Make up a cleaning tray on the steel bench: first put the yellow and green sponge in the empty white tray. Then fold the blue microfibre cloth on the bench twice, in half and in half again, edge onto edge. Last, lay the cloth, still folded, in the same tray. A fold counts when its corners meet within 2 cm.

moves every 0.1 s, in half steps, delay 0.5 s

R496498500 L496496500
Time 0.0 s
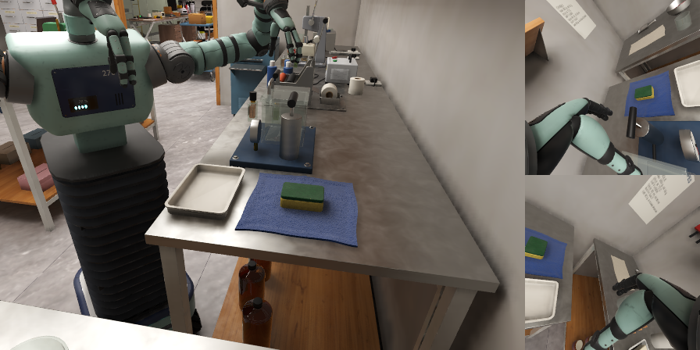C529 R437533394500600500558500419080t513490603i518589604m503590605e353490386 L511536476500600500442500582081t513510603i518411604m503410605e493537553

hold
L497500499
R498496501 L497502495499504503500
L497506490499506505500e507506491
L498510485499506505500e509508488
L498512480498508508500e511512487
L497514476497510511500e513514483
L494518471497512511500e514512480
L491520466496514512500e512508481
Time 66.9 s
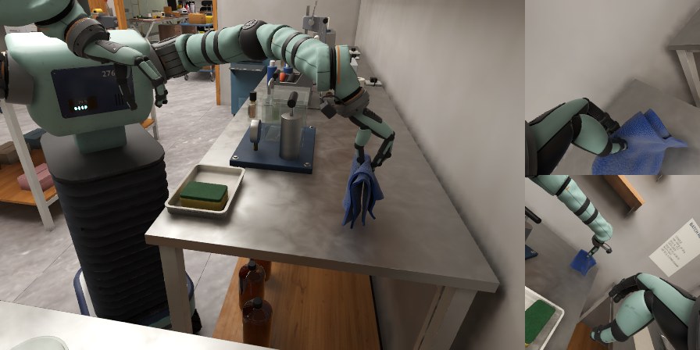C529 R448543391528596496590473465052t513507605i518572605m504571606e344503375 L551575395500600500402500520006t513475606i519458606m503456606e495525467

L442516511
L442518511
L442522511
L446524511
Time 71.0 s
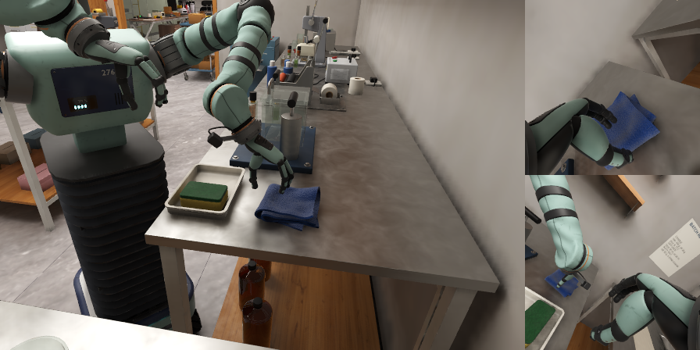C529 R448543391528596496590473465052t513507605i518572605m504571606e345503375 L504591403500600500402500520047t512490605i518431606m503431605e493511473

L502508448
L495510456497502499500
L494510466
L494506482
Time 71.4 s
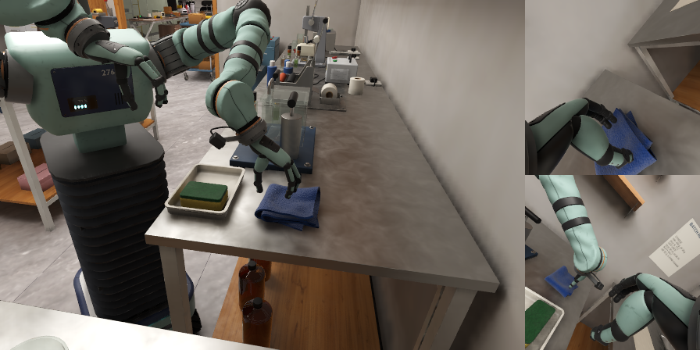C529 R448543390528596496590473465052t513507605i518572605m504571606e345503375 L507590388500600501403500525046t512490605i518431606m503431605e490516465

hold
hold
hold
hold
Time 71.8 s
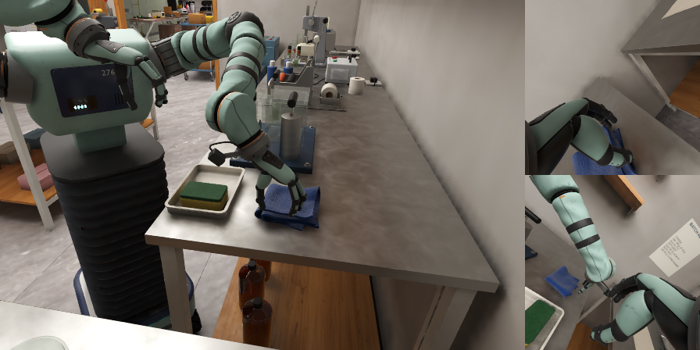C529 R448543391528596496590473465052t513507605i518572605m504571606e345503375 L507592380500600500404500526046t512490605i518431606m503431605e486522457

L509502515502512503500t500503500i500496500m500496500
L517510529501524506500t500505500i500495500m500494500
L517514532501524506500m500495500
L514516527501520506500
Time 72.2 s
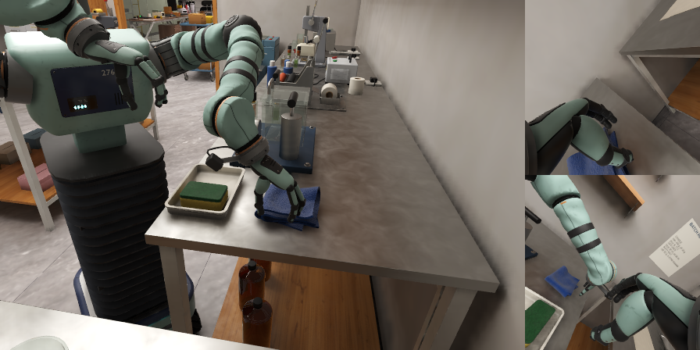C529 R448543391528596496590473465052t513507605i518572605m504571606e345503375 L507593379500600500404500526046t512490605i518431606m503431605e486522457

L508518516
L501518506501502502500
L498510501
hold
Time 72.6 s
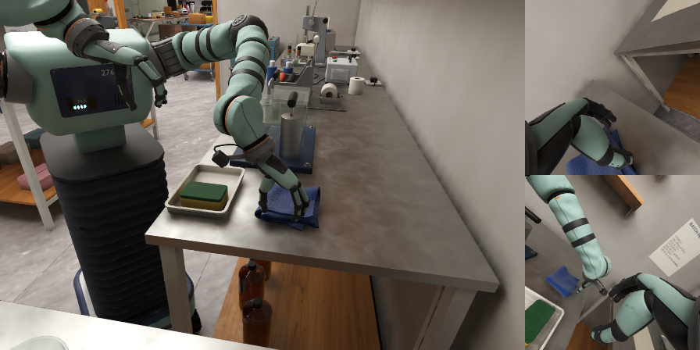C529 R448543391528596496590473465052t513507605i518572605m504571606e345503375 L510595384497600502408497539055t512494605i518427606m503426605e491523463

hold
L498496504
L498498504
L498502501
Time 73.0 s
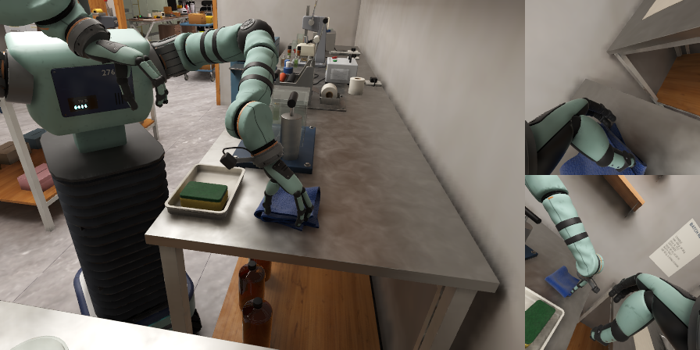C529 R448543391528596496590473465052t513507605i518572605m504571606e345503375 L511600385495600502410494543056t512495605i518426606m503426605e493525465

L498506501
L499508503
L498508504
L498506504
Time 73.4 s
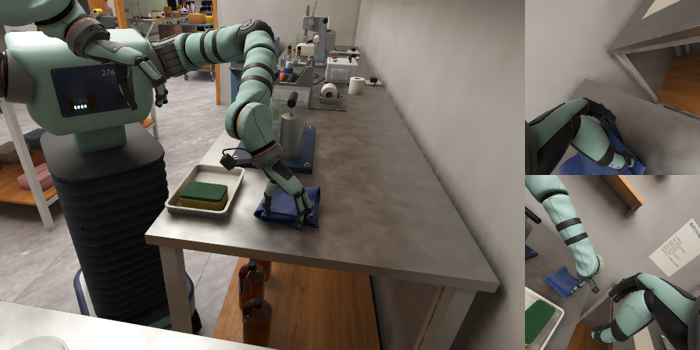C529 R448543391528596496590473465052t513507605i518572605m504571606e345503375 L511600386495600502410494543056t512495605i518426606m503426605e493525465

L498504504
L498504501t500501500i500498500
L498502501t500497500i500501500m500502500
Lt501492500i500504500m500503500
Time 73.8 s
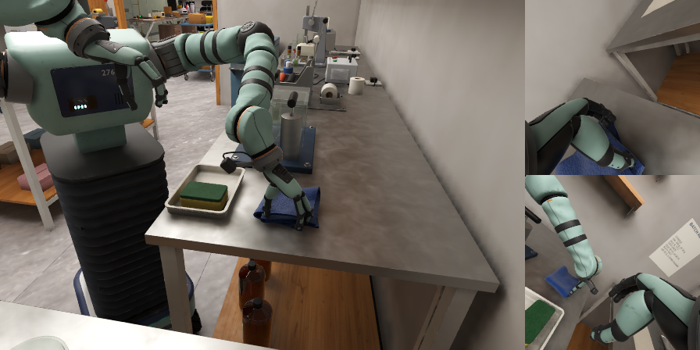C529 R448543391528596496590473465052t513507605i518572605m504571606e345503375 L511602386495600502410494543056t512495605i518426606m503426605e494527464

Lt501490500i500506500m500504500
L499500503t501491500i500506500m500504500
Lt500494499i500504499m500505499
Li500503499m500505500
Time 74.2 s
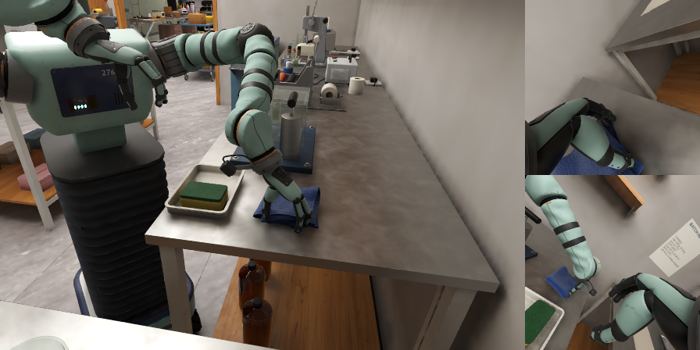C529 R448543391528596496590473465052t513507605i518572605m504571606e345503375 L511603386495600502410494543056t512495605i518426606m503426605e493527464

Lt500496499i500504499m500506500
Li500502500m500503500
L501498502500498500500t500505502i500495502m500495501
L504498502500496500500t500517501i500485501m500484501
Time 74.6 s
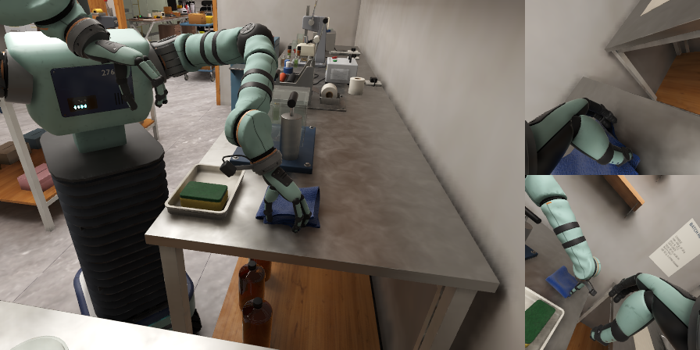C529 R448543391528596496590473465052t513507605i518572605m504571606e345503375 L511603386495600502410494543042t513486605i518433605m503431605e494527464

L505498501500496500500t500522500i500483500m500480500
L505500501500496500500t500520498i500485499m500482500
L505500501499494498500t500515497m500485499
L505500501499494498500t500509497m501489499
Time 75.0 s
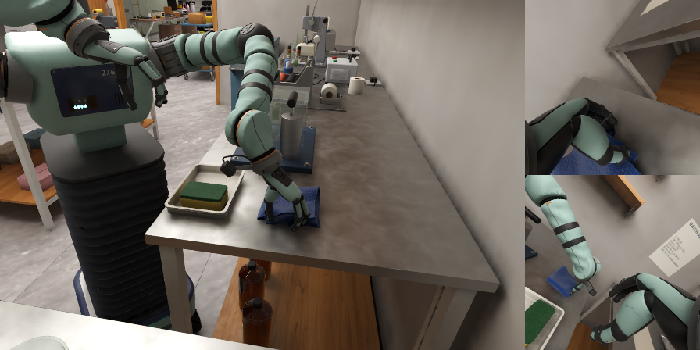C529 R448543391528596496590473465052t513507605i518572605m504571606e345503375 L511603386495600503410494543039t513485604i518434606m503434605e493527464

L505500501500496500500t500503499m501492499
L504500502501496502500t500498501m500499500
L504498502501494502500t500491503i500505501m500507501
L504498502t500489503i500506501m500509501
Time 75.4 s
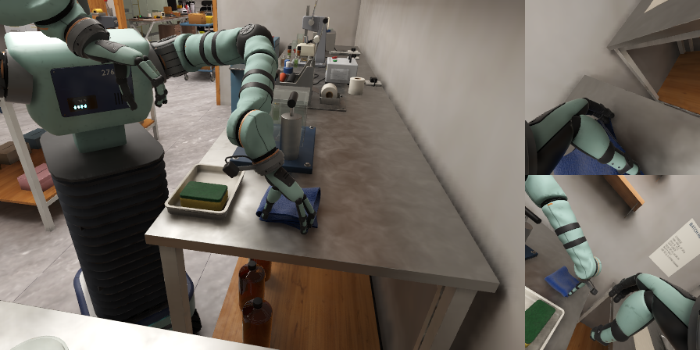C529 R448543391528596496590473465052t513507605i518572605m504571606e345503375 L512603386495600502408495539081t513509604i518414605m503413605e493528463

L501500502500498500500t500489503i500507501m500509501
hold
Lt500498500i499500500
Lt500502500i500498500m500502501
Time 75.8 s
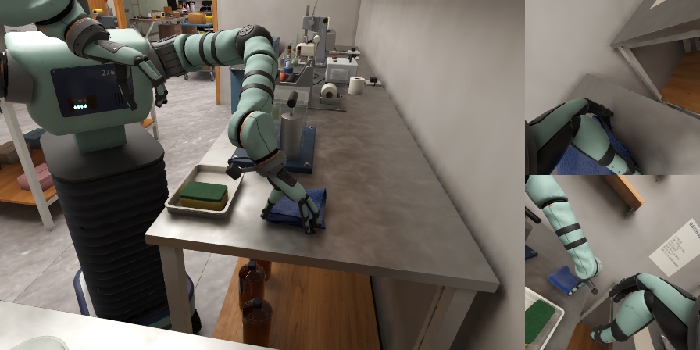C529 R448543391528596496590473465052t513507605i518572605m504571606e345503375 L513603386495600502407494536081t513509604i518415606m504410605e493528463

Li500498499
L498488501t500503499
L498472501t500503499i500499499e496488498
L501462502500496500500i500498500e493482497
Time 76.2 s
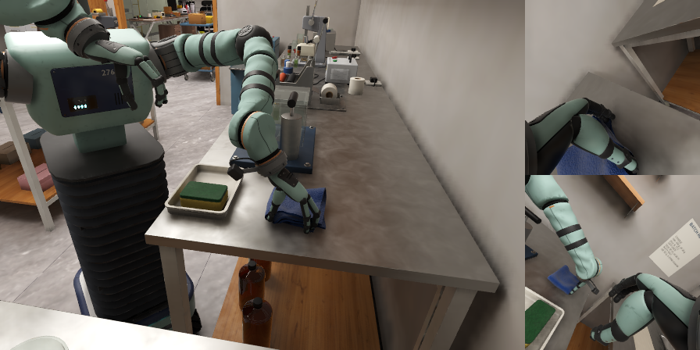C529 R448543391528596496590473465052t513507605i518572605m504571606e345503375 L514603386495600502406495535067t513499606i518421607m504416605e493528463

L507464503498490497500i500499500e493486497
L515472505499480494500e488492488
L521482504499472491500t500504499i500496499m500496499
L524488502500468488500
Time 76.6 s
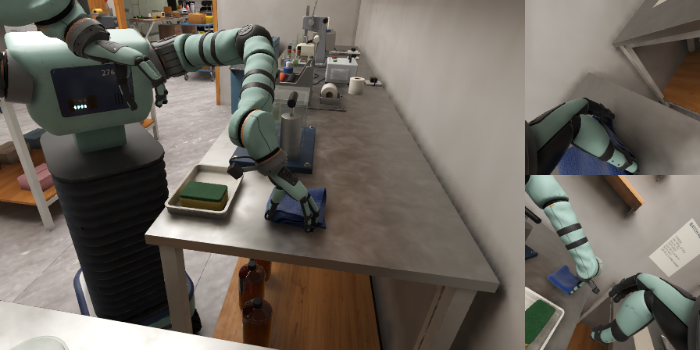C529 R448543391528596496590473465052t513507605i518572605m504571606e345503375 L514601385495600502406495535071t513502605i518420606m504417606e492526463

L518492503500474488500
L507494503t500501500
hold
Lt500497500i500502500m500502500
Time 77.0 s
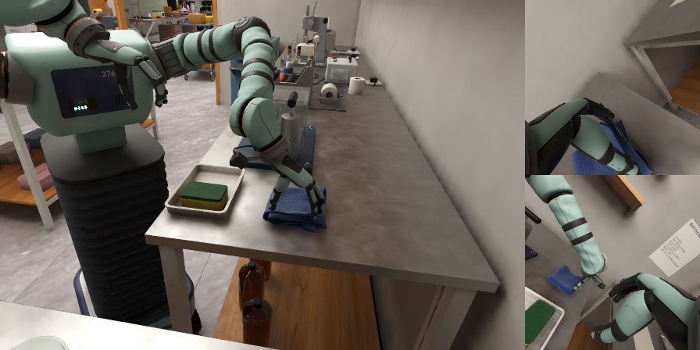C529 R448543391528596496590473465052t513507605i518572605m504571606e345503375 L517595386499600501402499521074t513505605i518418606m504417606e490524461

L494500501499508503500t500494500i500507500m500506500
L491506496500520507500
L489508493500526507500t500495500i500506500m500506500
L490508494500526507500m500502500
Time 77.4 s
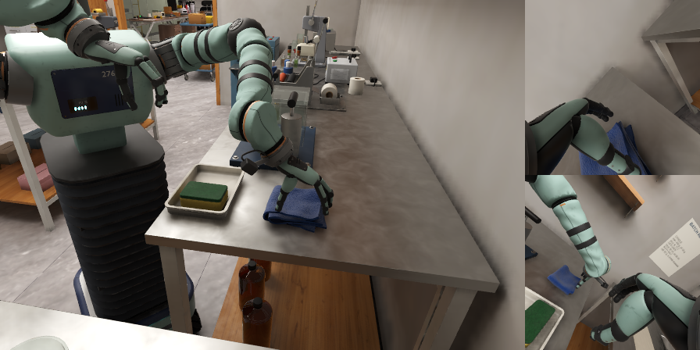C529 R448543391528596496590473465052t513507605i518572605m504571606e345503375 L520595386504600501401504510081t513508604i518414605m504414605e488524458

L492510498500520507500t500493501i500505501m500503501
L492512498500510504500t500498500i500502500m500501500
L494514501t500499500i500500501m499502500
L497516502498502501500i500498500
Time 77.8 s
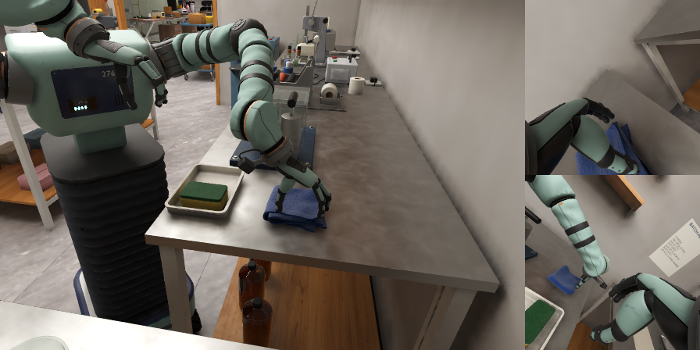C529 R448543391528596496590473465052t513507605i518572605m504571606e345503375 L518596385500600501403499524067t513501604i518422605m504420605e490525460

L498512504
L499508503m500501500
L499508503
L498506504
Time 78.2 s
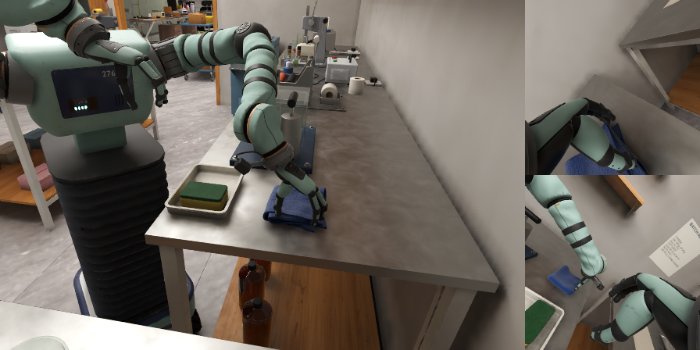C529 R448543391528596496590473465052t513507605i518572605m504571606e345503375 L517599384497600502405497531062t513498605i518425605m504422605e492527461

L498502504
L499500503
hold
hold
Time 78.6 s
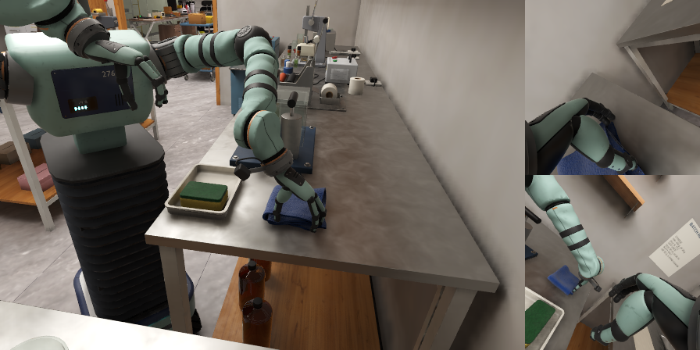C529 R448543391528596496590473465052t513507605i518572605m504571606e345503375 L517602384497600501405497532063t513498605i518423605m503423605e492529461

L498500504500500496500t500502500i500498500m500498501
L497502502499500494500t500508500i500493500m500491500
L498500501498498497500t500513498i500492500m500486500
L499500503499496498500t500513497i500493499m500485499
Lt500510496i500496499m500493499
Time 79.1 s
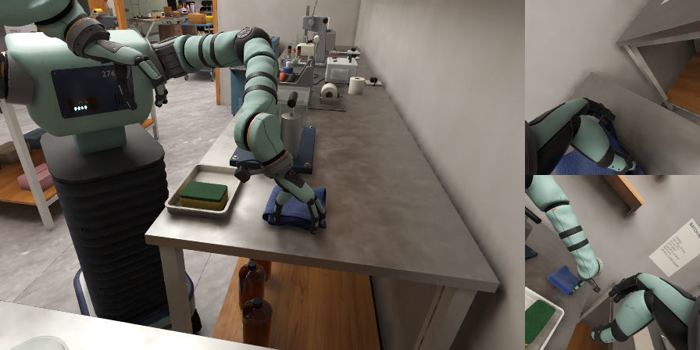C529 R448543391528596496590473465052t513507605i518572605m504571606e345503375 L517603384496600501405496532063t513498605i518423605m503423605e492529461

L498500501499498498500m500501500
L497498502499498498500t501503498
L497496502500496500500t501500500i500499500
Lt501497501
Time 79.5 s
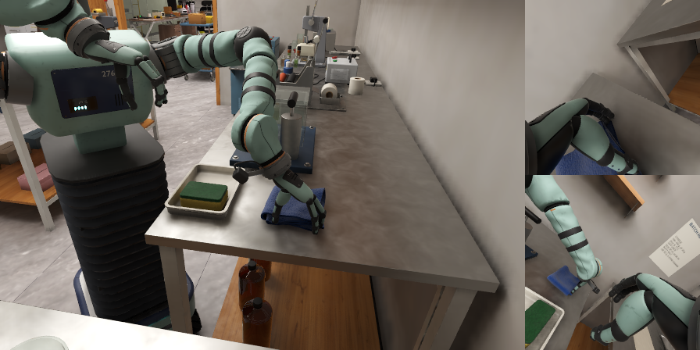C529 R448543391528596496590473465052t513507605i518572605m504571606e345503375 L517603385499600500405499531080t512507604i518415605m503413605e492529461

L499498503500498500500t501494502
Lt501492503
Lt501491503
Lt501491503
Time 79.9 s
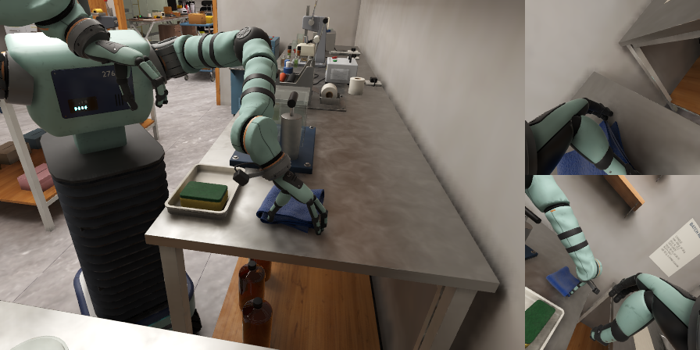C529 R448543391528596496590473465052t513507605i518572605m504571606e345503375 L517604385500600500404500529081t512514601i518413605m503411605e491529461

Lt501491502
Lt501492502
hold
hold
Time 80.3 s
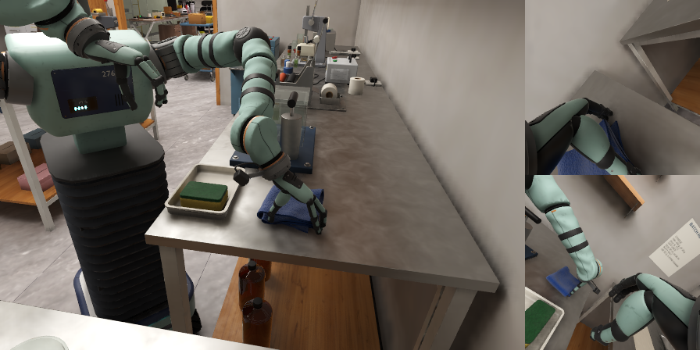C529 R448543391528596496590473465052t513507605i518572605m504571606e345503375 L517604385499600500404499528081t513510602i518412605m503411605e491529461

L500492500t500498500i500499500m500499500
L501482502t500500499
L501474502t500502499
L499468503t499506499
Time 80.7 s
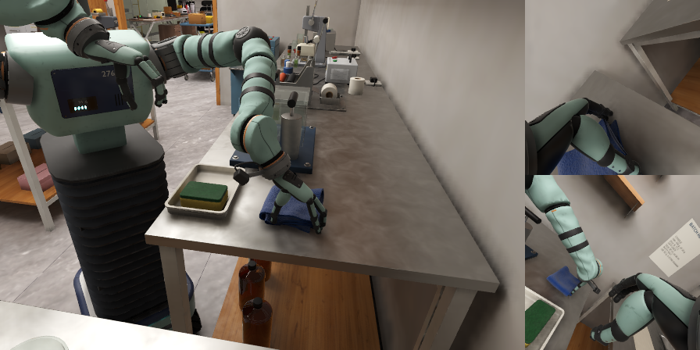C529 R448543391528596496590473465052t513507605i518572605m504571606e345503375 L517603385499600500404499528080t514504605i518412605m503411605e491529461

L495462508t499507499
L490460515t499506499
L480470528e501468518
L469484542501502497500
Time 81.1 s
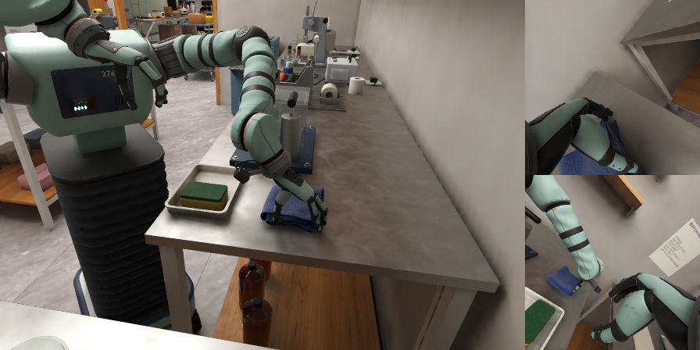C529 R448543390528596497590473465052t513507605i518572605m504571606e345503375 L518601385499600500404499528078t514502604i518412605m503411605e491527461

L465492547
L466494548
L471496541501502502500
L476496530
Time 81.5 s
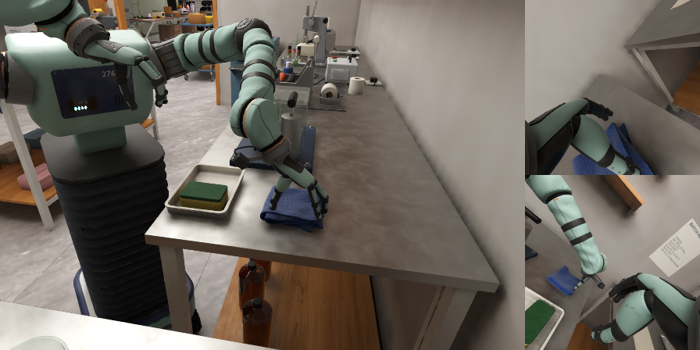C529 R448543391528596496590473465052t513507605i518572605m504571606e345503375 L515594388499600500404500528081t513510603i518412605m503411605e492521465

L487496517
L495498508
hold
hold
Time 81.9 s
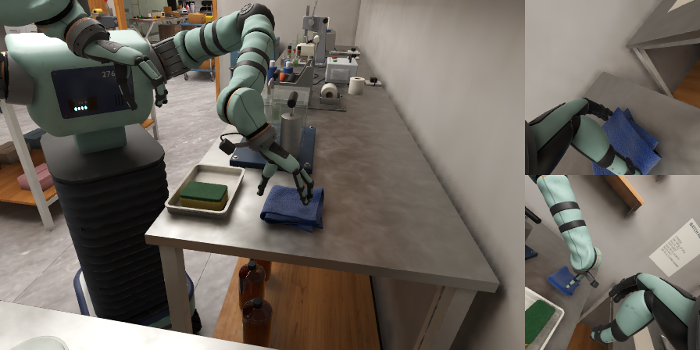C529 R448543391528596496590473465052t513507605i518572605m504571606e345503375 L509593396501600499404501529081t513510603i518412605m503411605e494515472

hold
hold
hold
hold
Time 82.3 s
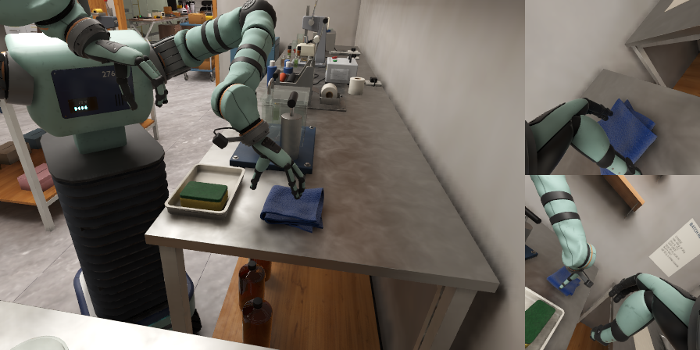C529 R448543391528596496590473465052t513507605i518572605m504571606e345503375 L507593399500600500404500530081t513510603i518412605m503411605e494515473

hold
L498496501499500498500
hold
hold
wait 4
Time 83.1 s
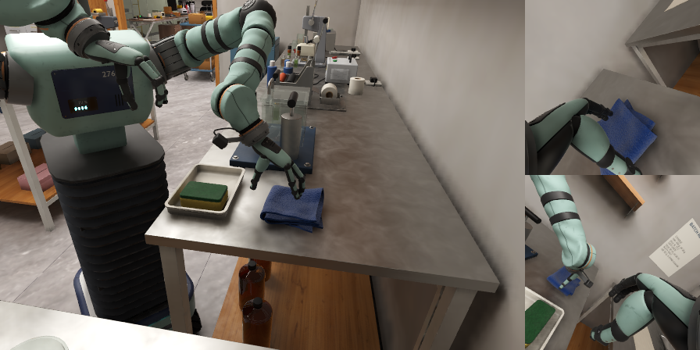C529 R448543391528596496590473465052t513507605i518572605m504571606e345503375 L507593399501600500404501530081t513510603i518412605m503411605e494514473

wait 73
L499504503t500492502i500503501m500503500
L499512505t500486502i500509501m500509500
L500514507t500484501i500512500m500512500
L500512507t500488500m500512500
L500512504t500497499i500504498m500511500
L499512503t500497500m500505500
L498512504t500498500i500501500m500501500
L498512501t500493500i500504500m500499500
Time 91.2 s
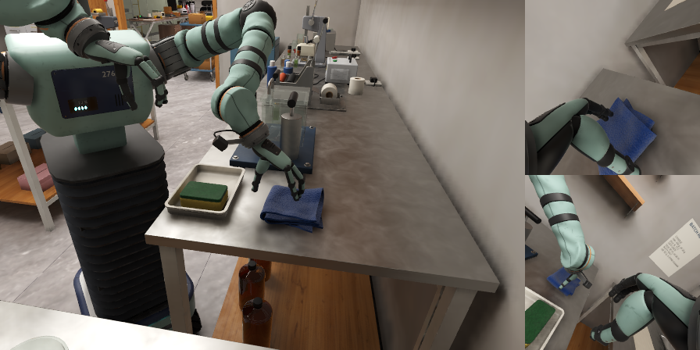C529 R448543391528596496590473465052t513507605i518572605m504571606e345503375 L507595400501600500404501530072t513501605i518418607m503416605e495516473

L498510501t500499500i500503500m500502500
L498510501t500498500m500502500
L499510503t500502500i500502500m500503500
L499508503
